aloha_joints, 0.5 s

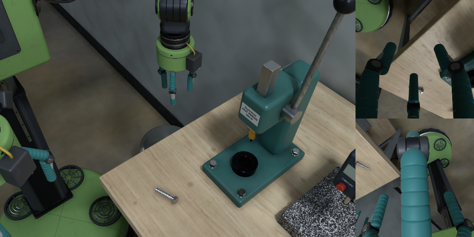R joints 108 23 -86 86 -74 102 -114, 481 -65 264, 0 0 -100, 0 -100 0, 102. L joints 25 90 -22 133 91 -91 26, 327 347 121, 2 1 -100, 30 95 2, 59. Torso joints 780. Camera 812 -36 720, -51 41 -75, 61 79 1
[0.432, 1.569, -0.383, 2.325, 1.580, -1.596, 0.452, 0.58, 1.884, 0.393, -1.500, 1.505, -1.290, 1.772, -1.991, 1.00, 0.780]

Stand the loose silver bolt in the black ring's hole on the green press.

[0.856, 0.979, -0.806, 2.120, 1.262, -1.861, 0.399, 0.58, 1.884, 0.392, -1.501, 1.504, -1.290, 1.774, -1.990, 1.00, 0.780]
